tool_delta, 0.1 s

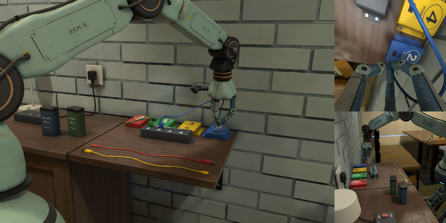R 187 288 959, 4 99 16, 55 -15 82, 2, tips 0 -9 146, 8 5 146, -7 4 145. Base. Camera 1159, 0 26 97, 100 -1 0

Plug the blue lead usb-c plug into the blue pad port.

R511504503498498514498t500504498i494496497m504498498
